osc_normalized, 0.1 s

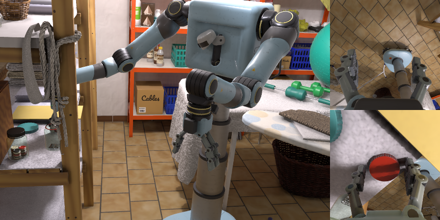R 459 -573 10, 0 1 -100, -100 6 0, 80. L 614 241 229, 0 0 -100, 0 -100 0, 104. Camera 1371 669 731, -75 -54 -38, -60 80 6

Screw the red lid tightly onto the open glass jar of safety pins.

[0.000, 0.000, 0.000, 0.000, 0.000, 0.000, 0.23, 0.000, 0.000, 0.000, 0.000, 0.000, 0.000, -1.00]
